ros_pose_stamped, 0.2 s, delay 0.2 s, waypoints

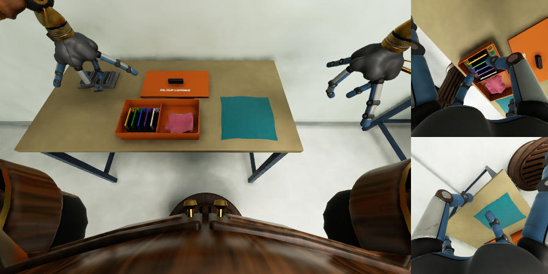R 523 -518 1096, 0 0 -100, 0 100 0, 48, tips 0 -34 179, 146 0 157, 0 33 179, -146 0 157. L 599 427 1090, 1 1 -100, 97 23 1, 48, tips 0 34 179, 147 0 157, 0 -34 179, -145 0 158. Base. Head 0 61. Camera 101 -3 1530, 48 0 -88, 0 -100 0
right_pose: {position: {x: 0.5235, y: -0.5182, z: 1.0964}, orientation: {x: -0.002, y: 1.000, z: 0.002, w: 0.001}}
right_gripper: {position: 0.0478}
right_thumb: {thumb_x: 0.0000, thumb_y: -0.0339, thumb_z: 0.1791}
right_index: {index_x: 0.1456, index_y: 0.0001, index_z: 0.1574}
right_middle: {middle_x: 0.0000, middle_y: 0.0335, middle_z: 0.1787}
right_ring: {ring_x: -0.1462, ring_y: 0.0001, ring_z: 0.1574}
left_pose: {position: {x: 0.5992, y: 0.4272, z: 1.0904}, orientation: {x: 0.620, y: 0.785, z: 0.008, w: 0.002}}
left_gripper: {position: 0.0477}
left_thumb: {thumb_x: 0.0000, thumb_y: 0.0338, thumb_z: 0.1790}
left_index: {index_x: 0.1466, index_y: -0.0002, index_z: 0.1570}
left_middle: {middle_x: -0.0001, middle_y: -0.0335, middle_z: 0.1792}
left_ring: {ring_x: -0.1455, ring_y: 0.0002, ring_z: 0.1577}
base: {forward: 0.0000, left: 0.0000, turn_left: 0.000}
head: {pan: -0.001, tilt: 1.066}

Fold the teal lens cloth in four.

right_pose: {position: {x: 0.5230, y: -0.5176, z: 1.0969}, orientation: {x: -0.004, y: 1.000, z: -0.001, w: 0.001}}
right_gripper: {position: 0.0479}
right_thumb: {thumb_x: 0.0000, thumb_y: -0.0339, thumb_z: 0.1799}
right_index: {index_x: 0.1455, index_y: 0.0001, index_z: 0.1574}
right_middle: {middle_x: 0.0000, middle_y: 0.0335, middle_z: 0.1788}
right_ring: {ring_x: -0.1459, ring_y: 0.0001, ring_z: 0.1569}
left_pose: {position: {x: 0.5986, y: 0.4279, z: 1.0904}, orientation: {x: 0.620, y: 0.784, z: 0.011, w: 0.007}}
left_index: {index_x: 0.1470, index_y: -0.0003, index_z: 0.1567}
left_middle: {middle_x: -0.0001, middle_y: -0.0334, middle_z: 0.1792}
left_ring: {ring_x: -0.1457, ring_y: 0.0002, ring_z: 0.1575}
base: {forward: -0.0058, left: -0.1013, turn_left: 0.000}
